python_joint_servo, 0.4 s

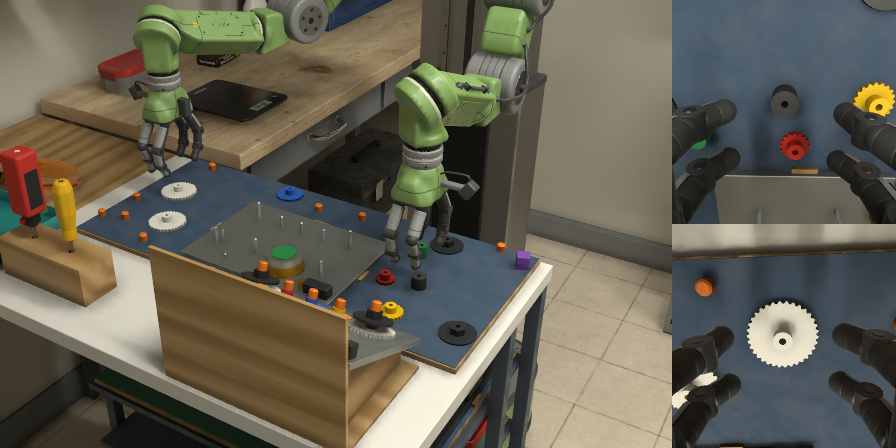R joints 12 1 40 61 134 128 -64, 521 -288 80, 0 0 -100, -99 -11 0, 63, tips 18 -39 147, 18 39 146, -18 39 146, -18 -39 147. L joints 9 17 -2 97 123 145 -60, 502 262 86, 0 0 -100, 99 11 0, 62, tips 18 39 146, 18 -39 146, -18 -39 146, -18 39 146. Torso joints 848. Base. Camera 1470 883 793, -67 -54 -50, -63 78 -1
right.servo_j([0.204, 0.026, 0.691, 1.069, 2.342, 2.236, -1.112])
right.gripper.move(0.063)
right.move_thumb(0.018, -0.039, 0.147)
right.move_index(0.018, 0.039, 0.146)
right.move_middle(-0.018, 0.039, 0.146)
right.move_ring(-0.018, -0.039, 0.147)
left.servo_j([0.156, 0.293, -0.030, 1.685, 2.139, 2.531, -1.048])
left.gripper.move(0.062)
left.move_thumb(0.018, 0.039, 0.146)
left.move_index(0.018, -0.039, 0.146)
left.move_middle(-0.018, -0.039, 0.146)
left.move_ring(-0.018, 0.039, 0.146)
torso.move(0.848)
base.move(0.000, 0.000, 0.000)

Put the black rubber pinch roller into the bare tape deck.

right.servo_j([0.203, 0.012, 0.739, 1.075, 2.297, 2.306, -1.157])
right.gripper.move(0.062)
right.move_middle(-0.018, 0.040, 0.146)
left.servo_j([0.156, 0.300, -0.013, 1.713, 2.038, 2.654, -1.149])
left.gripper.move(0.063)
left.move_index(0.018, -0.040, 0.146)
left.move_middle(-0.018, -0.040, 0.146)
torso.move(0.830)
